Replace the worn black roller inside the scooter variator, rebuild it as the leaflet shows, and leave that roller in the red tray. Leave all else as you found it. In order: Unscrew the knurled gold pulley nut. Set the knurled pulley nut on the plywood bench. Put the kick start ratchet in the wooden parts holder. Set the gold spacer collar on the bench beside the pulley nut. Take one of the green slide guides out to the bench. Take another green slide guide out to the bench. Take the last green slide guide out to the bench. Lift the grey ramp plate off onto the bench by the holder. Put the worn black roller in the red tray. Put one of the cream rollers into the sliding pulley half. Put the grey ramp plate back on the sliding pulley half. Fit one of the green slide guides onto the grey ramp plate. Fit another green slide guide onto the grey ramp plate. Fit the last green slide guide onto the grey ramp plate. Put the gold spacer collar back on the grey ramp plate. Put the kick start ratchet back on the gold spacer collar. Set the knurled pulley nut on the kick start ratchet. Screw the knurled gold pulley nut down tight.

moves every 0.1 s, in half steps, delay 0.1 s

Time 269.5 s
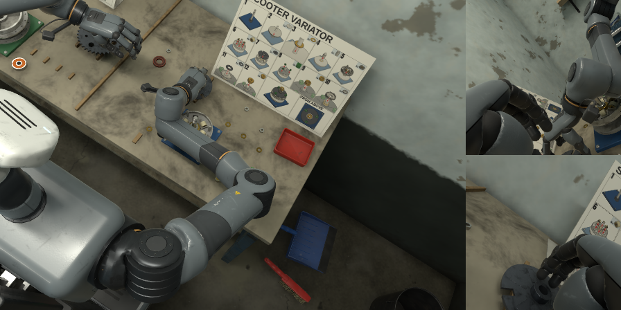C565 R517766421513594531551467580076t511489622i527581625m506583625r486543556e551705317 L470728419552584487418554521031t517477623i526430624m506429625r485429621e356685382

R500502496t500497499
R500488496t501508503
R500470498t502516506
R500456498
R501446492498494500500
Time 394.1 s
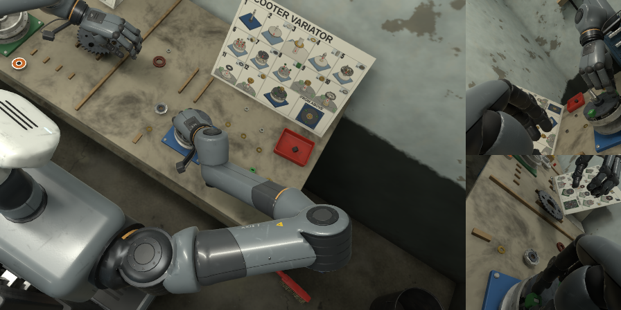C565 R514750372509598519442490581005t517531624i525559626m506545564r486543557e571658284 L470728419552584487418554521031t517477623i526430624m506429625r485429621e356686382

Rt500497500i500503500
Rt500491500i501510499m500499504r500498504
Rt501490500i501508499m500500506r500498506
Rt500491500m500500506r500498507
Rt500498500i500501500m500500506r500499505
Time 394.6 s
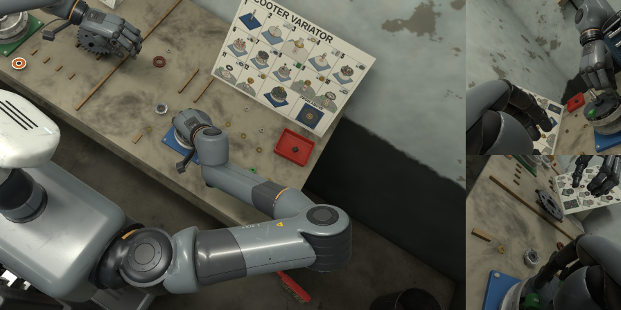C565 R514750372509598519442490581018t517522624i525568625m506545568r487541561e571658284 L470728419552584487418554521031t517477623i526430624m506429625r485429621e356686382

Rt500503500m500499505r500499504
R500496500m500499504
R500492500t500503500
R500490500r500500501
R500490500
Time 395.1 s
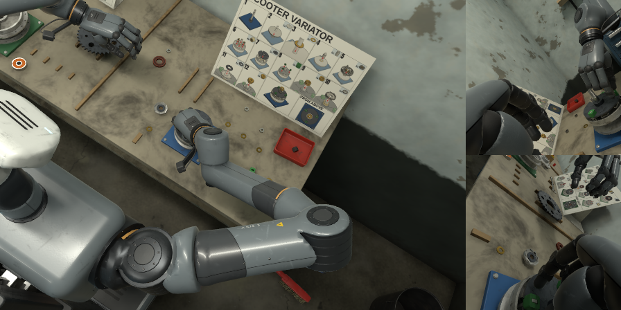C565 R514749372509598519442490581016t517524624i525568625m506544574r487540566e571657284 L470728419552584487418554521031t517477623i526430624m506429625r485429621e356686382

hold
hold
hold
R500488500
R500476498
R500462498
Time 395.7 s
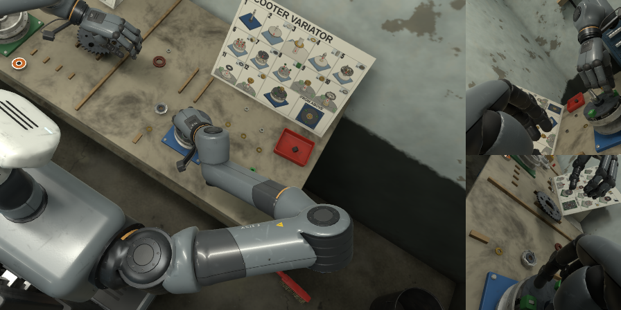C565 R514747372509598519442490581015t517524624i525568625m506544575r487540567e570655283 L470728419552584487418554521031t517477623i526430624m506429625r485429621e356686382

R504456498500502500500
R510460495500510500500
R521472492498518500500e492472477
R529488488498524500500e498488476
R535498489500530500500e504504472
